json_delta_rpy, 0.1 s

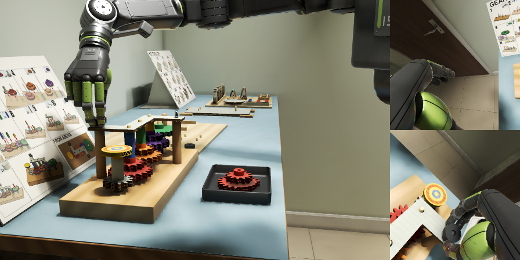R 561 -300 972, 0 -1 -100, 36 93 -1, 22, tips 14 28 124, 24 65 125, 6 66 125, -10 40 63, -21 39 57. L 424 -46 1273, 0 0 -100, -100 0 0, 96, tips 15 12 123, 21 -106 124, 4 -106 125, -13 -107 122, -28 -104 102. Base. Camera 665 492 1108, -35 -91 -20, -93 36 0

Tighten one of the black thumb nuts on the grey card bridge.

{"right": {"position": {"x": -0.3, "y": 0.1, "z": 0.0}, "rotation": {"roll": 0.0, "pitch": 0.1, "yaw": -8.0}, "grip": 0.07, "thumb": {"thumb_x": 0.4, "thumb_y": 1.1, "thumb_z": 0.3}, "index": {"index_x": -0.1, "index_y": -0.9, "index_z": -0.1}, "middle": {"middle_x": 0.0, "middle_y": -0.9, "middle_z": -0.1}}}
